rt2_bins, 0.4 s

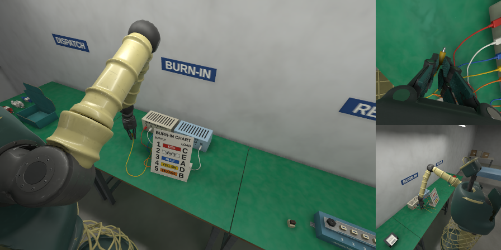R 664 -117 121, -1 0 -100, 49 -87 0, 11. Base. Camera -126 -536 945, 76 4 -65, 10 -99 5

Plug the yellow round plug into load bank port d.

0 163 66 135 128 127 72 255 128 128 128
